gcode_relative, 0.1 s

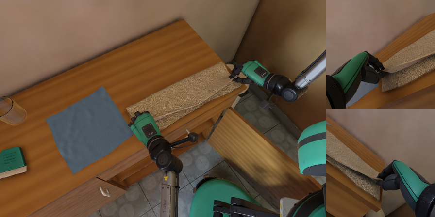R 217 -553 843, 41 -28 -87, 70 -51 50, 0, tips 16 41 125, 21 53 126, 2 50 125, -12 47 121, -28 49 109. L 507 -292 839, 36 -35 -87, -61 61 -50, 0, tips 16 -41 123, 21 -57 125, 4 -56 125, -12 -51 122, -27 -52 110. Camera 372 -41 1518, 11 -42 -90, -97 -24 -1

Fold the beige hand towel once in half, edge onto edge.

T1 G91 G1 X-0.8 Y0.7 Z-3.1
T2 G91 G1 X-0.2 Y0.5 Z-3.5 A0.0 B0.0 C0.0 S0.0
